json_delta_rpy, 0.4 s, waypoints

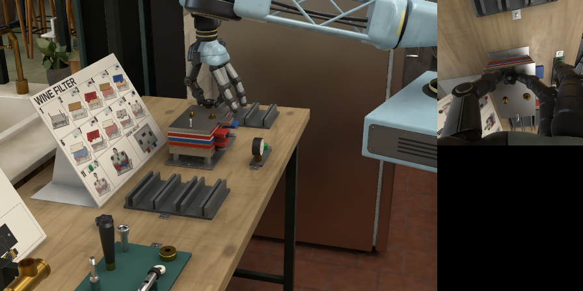R 779 -105 134, 0 -1 -100, -99 -10 0, 28, tips 0 -28 175, 30 95 176, 0 24 177, -30 101 174. Camera -209 1205 684, 54 -74 -39, -81 -58 -2

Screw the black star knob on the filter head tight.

{"arm": {"position": {"x": 0.1, "y": 0.5, "z": 0.8}, "rotation": {"roll": 0.0, "pitch": -0.2, "yaw": -38.5}, "grip": 0.09, "thumb": {"thumb_x": 0.0, "thumb_y": 30.2, "thumb_z": -12.7}, "index": {"index_x": 0.0, "index_y": -0.1, "index_z": 0.0}, "middle": {"middle_x": 0.0, "middle_y": -43.9, "middle_z": -23.8}, "ring": {"ring_x": 0.0, "ring_y": 5.8, "ring_z": -4.5}}}
